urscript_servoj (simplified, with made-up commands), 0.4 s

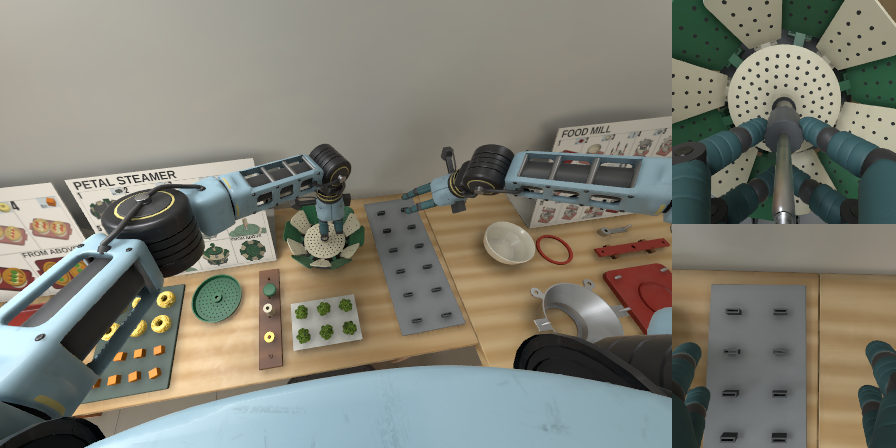R joints 98 72 -123 114 -121 48 -37, 494 -320 174, 42 2 -91, 4 -100 0, 112, tips 18 -66 131, 19 65 131, -19 65 132, -19 -65 131. L joints 71 -4 -95 55 -104 77 61, 491 -52 115, 0 1 -100, 100 -1 0, 17, tips 20 16 129, 19 -17 130, -19 -5 127, -19 5 126. Torso joints 839. Base. Head -9 57. Camera 121 -13 706, 53 -8 -84, -15 -99 0
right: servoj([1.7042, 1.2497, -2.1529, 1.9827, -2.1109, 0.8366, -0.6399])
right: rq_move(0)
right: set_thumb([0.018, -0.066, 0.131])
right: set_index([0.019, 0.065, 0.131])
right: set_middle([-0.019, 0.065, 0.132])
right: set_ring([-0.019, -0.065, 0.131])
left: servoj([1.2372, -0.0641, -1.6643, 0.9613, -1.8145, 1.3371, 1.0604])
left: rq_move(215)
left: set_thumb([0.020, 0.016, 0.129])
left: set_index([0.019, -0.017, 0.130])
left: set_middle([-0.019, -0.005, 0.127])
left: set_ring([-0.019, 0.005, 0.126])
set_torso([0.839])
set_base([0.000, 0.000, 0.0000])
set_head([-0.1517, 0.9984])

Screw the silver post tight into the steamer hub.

right: servoj([1.7052, 1.2512, -2.1528, 1.9846, -2.1110, 0.8377, -0.6402])
right: set_index([0.019, 0.066, 0.132])
right: set_middle([-0.019, 0.066, 0.131])
right: set_ring([-0.019, -0.066, 0.132])
left: servoj([1.2362, -0.0570, -1.6613, 0.9735, -1.8136, 1.3340, 1.0816])
left: rq_move(249)
left: set_thumb([0.019, -0.013, 0.113])
left: set_index([0.020, 0.027, 0.099])
left: set_middle([-0.019, 0.026, 0.102])
left: set_ring([-0.019, -0.026, 0.102])
set_base([0.000, 0.000, 0.0001])
set_head([-0.1503, 0.9979])
